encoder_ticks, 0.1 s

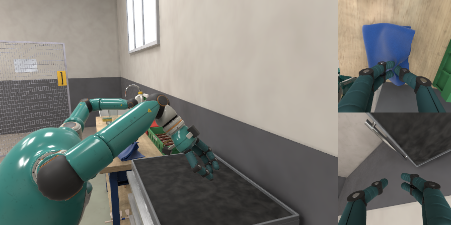R joints 132 109 -81 109 81 -91 -24, 495 -486 1176, 55 -32 -77, 60 79 9, 27, tips 0 -23 145, 12 22 146, -12 22 146. L joints 110 105 -81 110 -73 92 35, 414 418 1000, -2 1 -100, 99 10 -2, 0, tips 0 7 146, 12 -8 147, -12 -8 147. Torso joints 424. Camera 203 -1064 1469, 28 94 -19, 96 -29 -2
3546,3284,1125,3290,2970,1017,1770,27,0,-23,145,12,22,146,-12,22,146,3302,3247,1122,3299,1222,3091,2445,0,0,7,146,12,-8,147,-12,-8,147,424

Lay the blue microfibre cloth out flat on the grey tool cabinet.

3546,3283,1125,3290,2970,1018,1770,28,0,-23,146,12,22,146,-12,22,146,3295,3239,1119,3295,1217,3081,2445,0,0,-17,131,12,13,137,-12,10,137,424
